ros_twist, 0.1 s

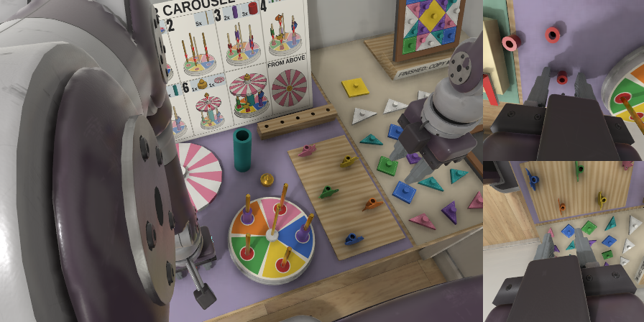R 339 -251 971, 0 0 -100, 100 0 0, 38. L 331 151 819, 0 0 -100, 0 -100 0, 44. Base. Camera 149 109 1469, 49 -16 -86, -31 -95 0

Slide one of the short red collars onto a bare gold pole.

right_twist: {linear: {x: 0.000, y: 0.000, z: 0.000}, angular: {x: 0.00, y: 0.00, z: 0.00}}
right_gripper: {position: 0.038}
left_twist: {linear: {x: 0.002, y: -0.007, z: 0.006}, angular: {x: 0.00, y: 0.00, z: 0.00}}
left_gripper: {position: 0.004}
cmd_vel: {linear: {x: 0.000, y: 0.000}, angular: {z: 0.00}}
